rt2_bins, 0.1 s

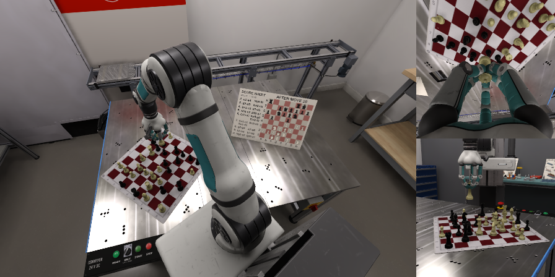R 604 12 204, 0 -1 -100, 100 -4 0, 11, tips 0 -12 146, 11 -3 147, 7 10 147, -9 12 146, -14 -5 146. Base. Camera 4 143 902, 50 -36 -78, -58 -81 0

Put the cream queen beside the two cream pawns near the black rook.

0 124 146 128 128 128 128 255 128 128 128 128 128 128 128 128 128 128 128 128 128 128 128 128 128 128
